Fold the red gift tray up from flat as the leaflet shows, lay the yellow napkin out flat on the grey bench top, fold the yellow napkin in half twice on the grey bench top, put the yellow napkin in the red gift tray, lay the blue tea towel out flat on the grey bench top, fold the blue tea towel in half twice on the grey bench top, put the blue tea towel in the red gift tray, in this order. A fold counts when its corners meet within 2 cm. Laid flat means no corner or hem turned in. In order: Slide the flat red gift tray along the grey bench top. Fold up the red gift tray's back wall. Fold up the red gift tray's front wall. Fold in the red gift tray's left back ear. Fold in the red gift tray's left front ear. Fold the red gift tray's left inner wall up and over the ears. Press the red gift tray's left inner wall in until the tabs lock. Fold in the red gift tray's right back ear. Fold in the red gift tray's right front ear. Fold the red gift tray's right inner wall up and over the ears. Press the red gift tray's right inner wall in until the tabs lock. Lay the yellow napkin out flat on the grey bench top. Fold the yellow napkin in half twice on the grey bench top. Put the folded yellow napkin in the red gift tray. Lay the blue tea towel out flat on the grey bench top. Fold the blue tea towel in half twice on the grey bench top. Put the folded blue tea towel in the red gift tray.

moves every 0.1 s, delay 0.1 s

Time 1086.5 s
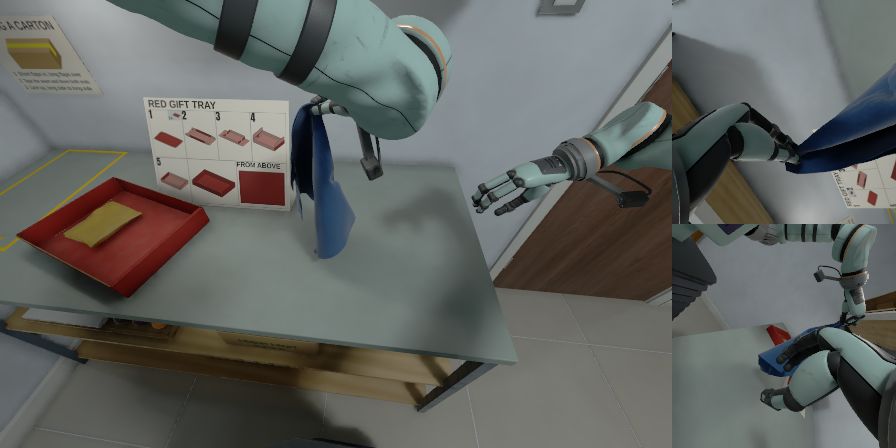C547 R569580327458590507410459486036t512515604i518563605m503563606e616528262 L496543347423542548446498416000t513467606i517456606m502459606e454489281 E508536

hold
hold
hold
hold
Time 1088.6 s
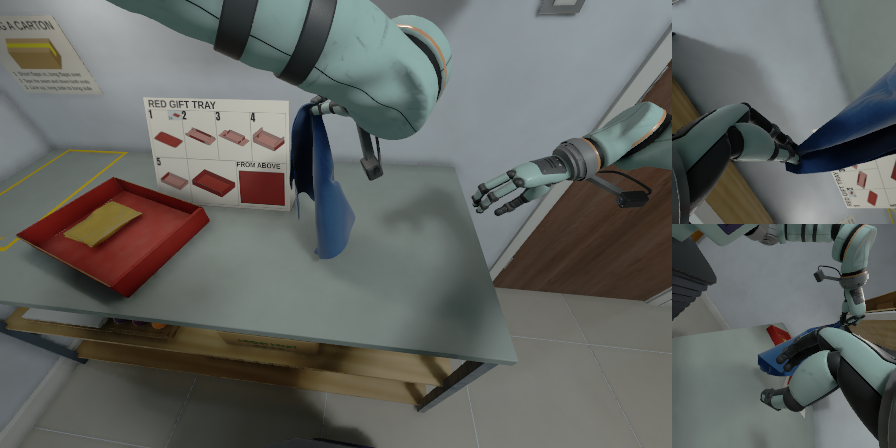C547 R569580327458590507410459486036t512515604i518563605m503563606e616528262 L496543347423542548446498416000t513467606i517456606m502459606e454489281 E508536

L498498498500506500500
L498498498500510500500
L497498498500512500500
L497498498500513499500
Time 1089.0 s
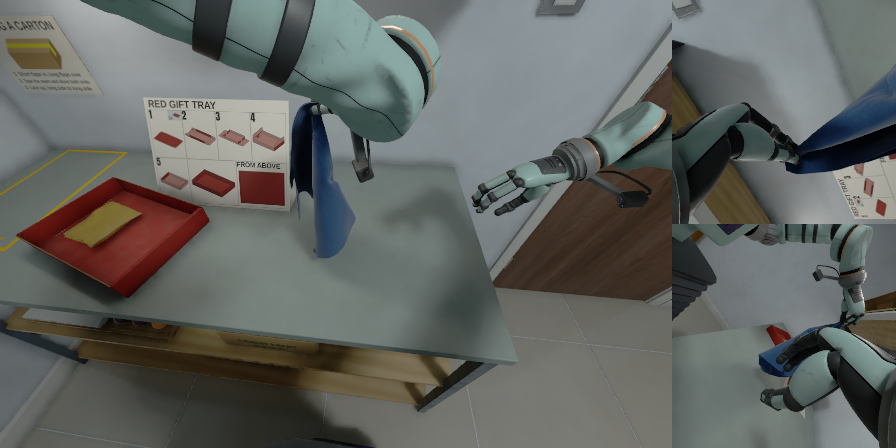C547 R569580327458590507410459486036t512515604i518563605m503563606e616528262 L496543347429542557437498422000t513467606i517456606m502459606e447489282 E508536

L498498498500513499500
L498498498500513500500
L498498498500513500500
L498498498500513500500
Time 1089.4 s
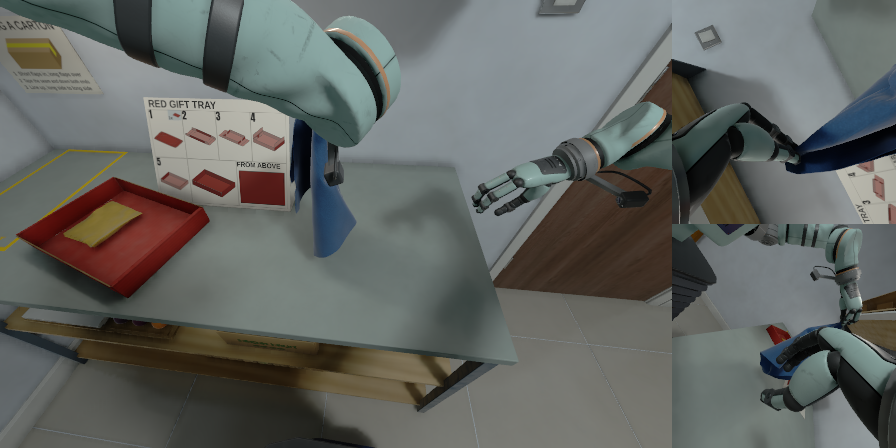C547 R569580327458590507410459486036t512515604i518563605m503563606e616528262 L496542347440542568424498435000t513467606i517456606m502459606e439490283 E508536

L498498498500513500500
L497498498500513500500
L497498498500514500500
L497498498500514500500
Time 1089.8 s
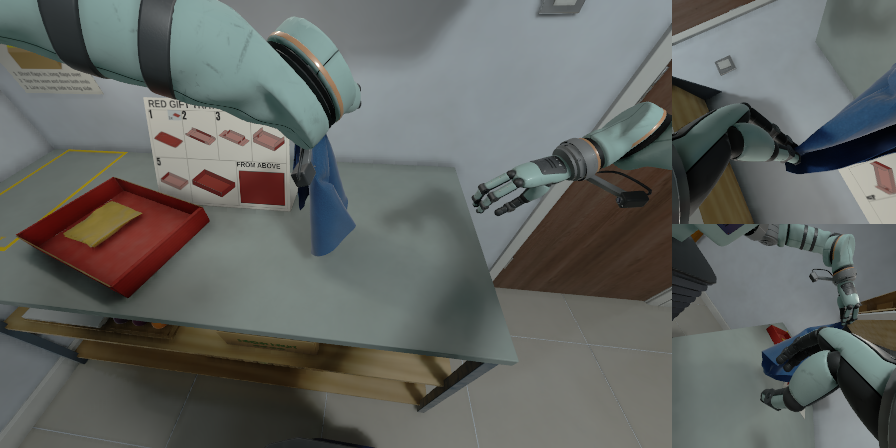C547 R569580327458590507410459486036t512515604i518563605m503563606e616528262 L496542347457542580411498454000t513467606i517456606m502459606e425494283 E508536

L497499499500513500500
L497498499500513499500
L497497498500513499500
L497498498500513500500
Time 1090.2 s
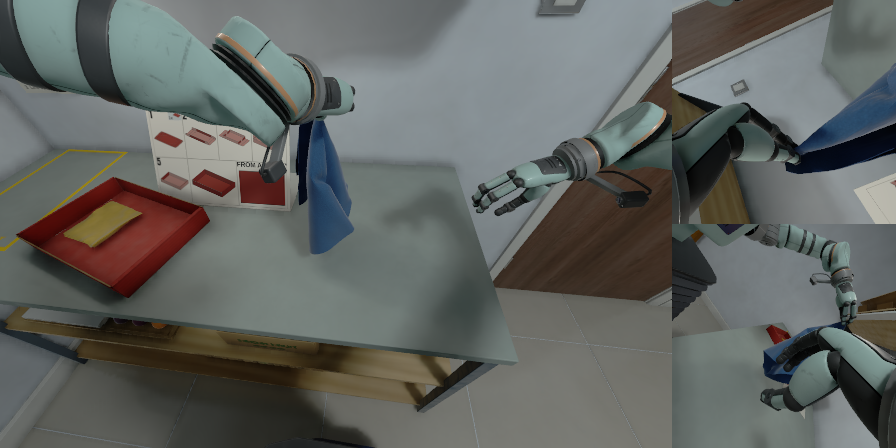C547 R569580327458590507410459486036t512515604i518563605m503563606e616528262 L496542346474542587404498472000t513467606i517456606m502459606e415498283 E508536

L497498499500513500500e483507496
L497498499500513500500
L498498499500514500500
L497498499500514500500
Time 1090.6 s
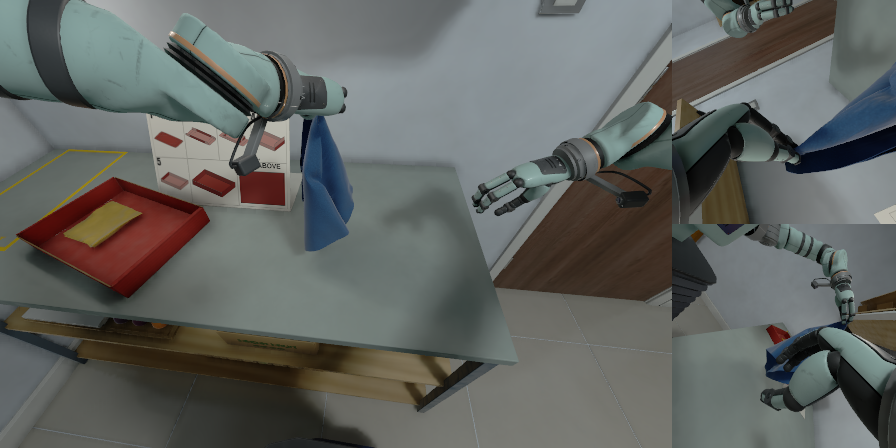C547 R569580327458591507410459486036t512515604i518563605m503563606e616528262 L496542346492542590400498492000t513467606i517456606m502459606e408501281 E508536

L497498499500513500500
L497499499500513500500
L498499499500513500500
L499498499499511499500
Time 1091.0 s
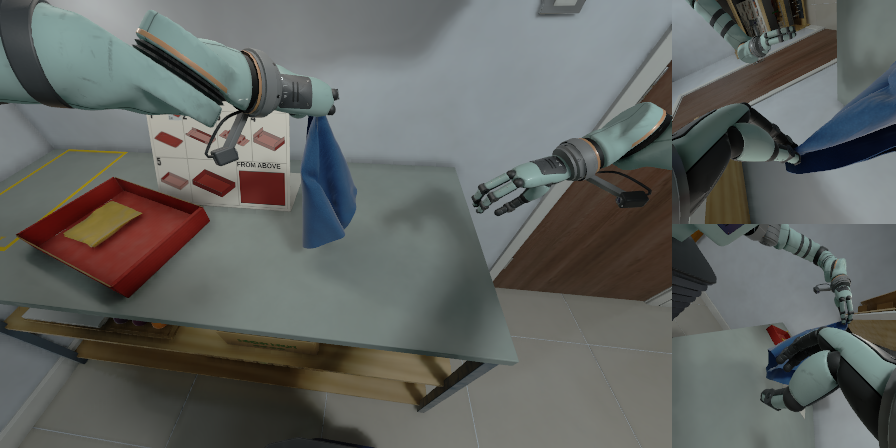C547 R569580327458591507410459486036t512515604i518563605m503563606e616528262 L496542346508542590401498510000t513467606i517456606m502460606e404503279 E508536

L499498499499507499500
L499498499500503500500
hold
hold
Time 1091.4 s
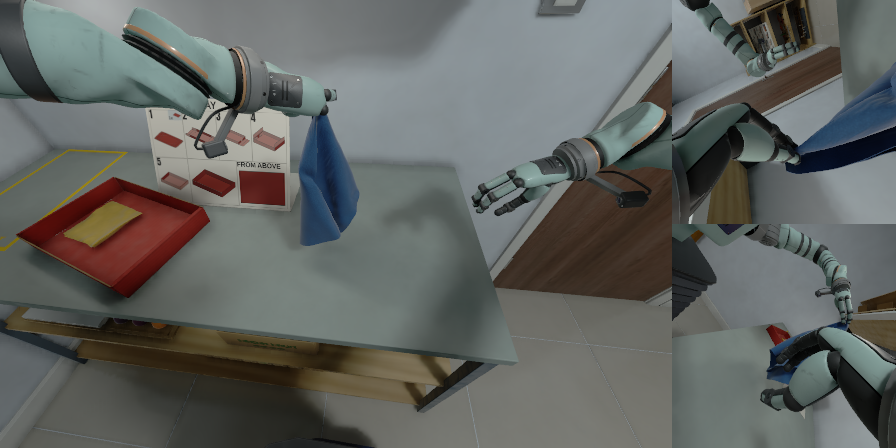C547 R569580327458591507410459486036t512515604i518563605m503563606e616528262 L496542346519543588402498522000t513467606i517456606m502460606e404502277 E508536

hold
hold
hold
hold
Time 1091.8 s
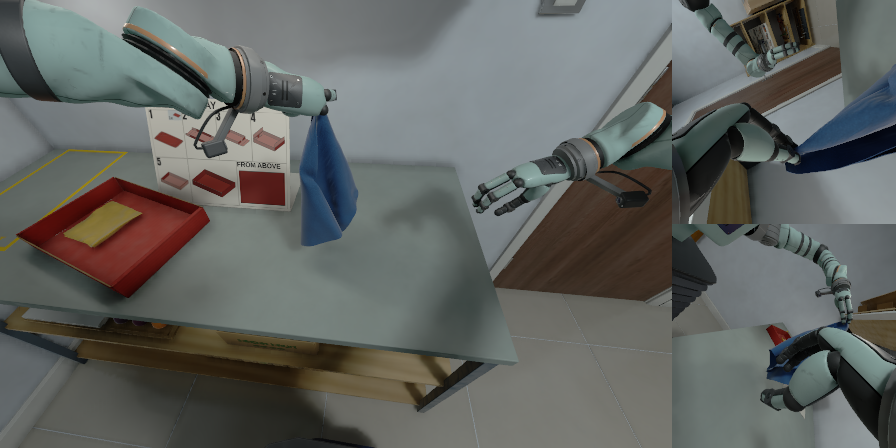C547 R569580327458591507410459486036t512515604i518563605m503563606e616528262 L496542346519543588402498522000t513467606i517456606m502460606e404501277 E508536

hold
hold
hold
hold
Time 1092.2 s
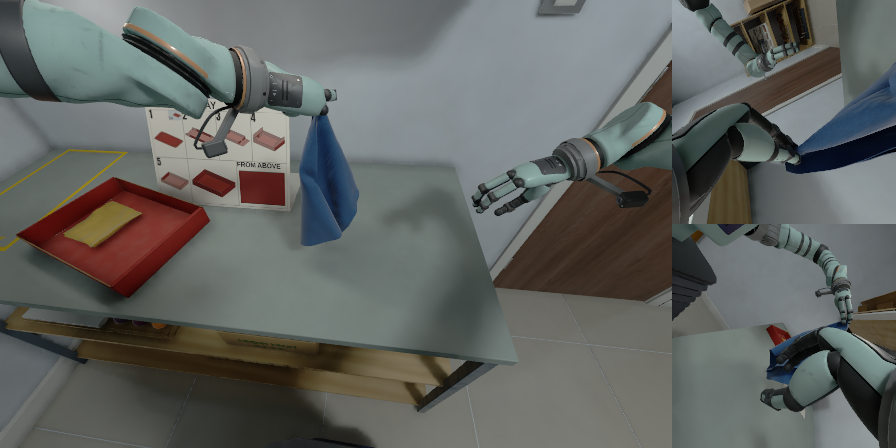C547 R569580327458591507410459486036t512515604i518563605m503563606e616528262 L496542346519543588402498522000t513467606i517456606m502460606e404501277 E508536

hold
hold
hold
hold
